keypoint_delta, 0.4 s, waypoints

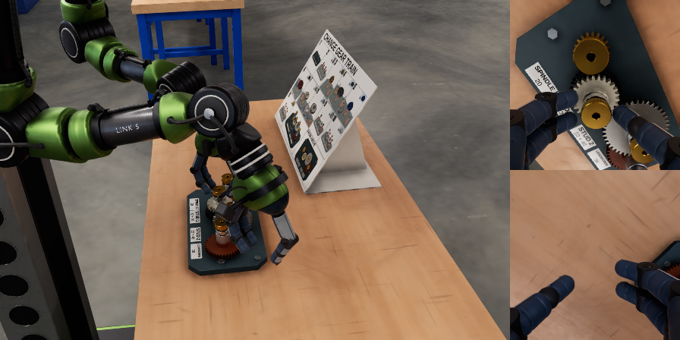R -1 536 614, 0 100 0, -79 0 61, 38, tips 0 -28 145, 12 27 146, -12 27 146. L -91 614 902, 0 100 0, 89 0 -46, 32, tips 0 25 145, 12 -24 147, -12 -24 146. Base. Camera 698, -1 53 85, 100 2 0

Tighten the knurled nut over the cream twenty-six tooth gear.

R500500500497500503504500497t500500500i500499500m500500500 L500500499499501536500501461t500500500i500501500m500501500
